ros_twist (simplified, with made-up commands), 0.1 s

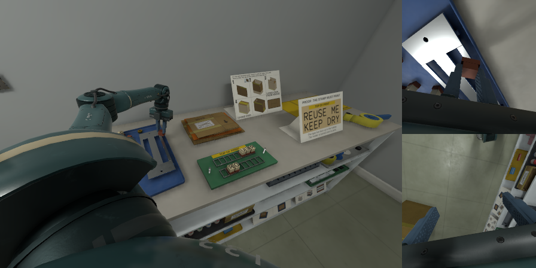R 306 -329 1148, 0 0 -100, 0 100 0, 110. L 368 631 932, -23 -3 -97, 46 -88 -8, 24. Base. Head 44 38. Camera 91 60 1370, 57 55 -61, 70 -72 0

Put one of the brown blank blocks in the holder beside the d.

right_twist: {linear: {x: 0.000, y: 0.000, z: 0.000}, angular: {x: 0.00, y: 0.00, z: 0.00}}
right_gripper: {position: 0.110}
left_twist: {linear: {x: 0.190, y: -0.179, z: 0.002}, angular: {x: 0.04, y: 0.12, z: -0.56}}
left_gripper: {position: 0.011}
cmd_vel: {linear: {x: 0.000, y: 0.000}, angular: {z: 0.00}}
head: {pan: 0.00, tilt: 0.00}
